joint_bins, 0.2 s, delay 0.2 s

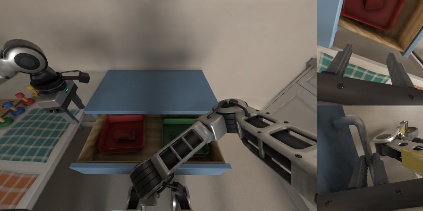R joints 64 2 -114 120 -129 86 35, 176 30 49, 7 0 -100, -100 -1 -7, 12. L joints 91 73 -89 121 91 -92 -32, 363 302 241, 0 0 -100, -98 -18 0, 62. Torso joints 366. Base. Head 0 48. Camera 119 0 556, 67 0 -74, 1 -100 0

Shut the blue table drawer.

134 132 130 121 126 125 120 21 128 128 128 128 128 128 128 145 128 128 128 128 128 128
